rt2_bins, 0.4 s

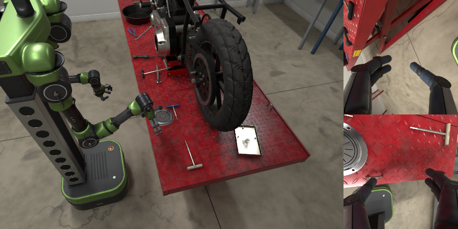R 487 -168 824, 26 -31 -91, 7 -94 34, 105, tips 0 -62 146, 12 60 147, -12 60 147. L 232 290 736, 40 51 -77, -47 -60 -64, 39, tips 0 29 145, 12 -28 147, -12 -28 147. Base. Camera 332 -990 1906, 19 63 -76, 96 -27 2

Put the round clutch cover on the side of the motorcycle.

0 182 177 125 158 138 109 42 128 128 128 128 128 128 128 128 128 128 128 128 128 128 128 174 128 128 128 128 128 128 128 128 128 128 128 128
